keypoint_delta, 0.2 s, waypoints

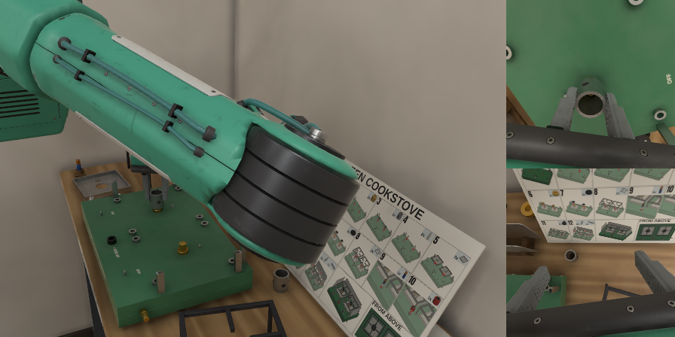R 79 441 784, 44 84 32, 59 0 -80, 110. L -240 609 1123, 0 100 0, -100 0 8, 35. Base. Camera 717, 1 42 91, 100 -3 0

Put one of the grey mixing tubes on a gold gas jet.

L500503500510500498490499500 B500500500
